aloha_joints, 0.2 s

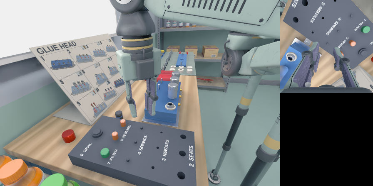R joints -104 108 72 105 -113 -102 -135, 528 326 77, 0 -1 -100, 79 62 -1, 33. Torso joints 587. Base. Camera 434 593 277, 30 -82 -48, -95 -31 -6
[-1.813, 1.885, 1.258, 1.838, -1.975, -1.773, -2.353, 0.27, 0.587, 0.000, 0.000, 0.000]

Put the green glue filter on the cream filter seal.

[-1.738, 1.871, 1.330, 1.682, -1.904, -1.762, -2.248, 0.27, 0.588, 0.000, 0.000, 0.000]
